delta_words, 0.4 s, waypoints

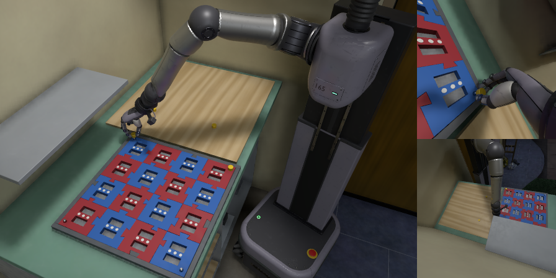R -268 790 861, 0 100 0, -100 0 5, 11, tips 13 26 105, 20 50 106, 5 50 105, -8 36 48. Base. Camera 1655, 0 69 73, 100 0 0

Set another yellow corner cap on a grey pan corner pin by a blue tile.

R right 1 down 1 near 3 tipnear 1 tipleft 5 close 11t501507498i499496499m500498499r500499501 B500500500
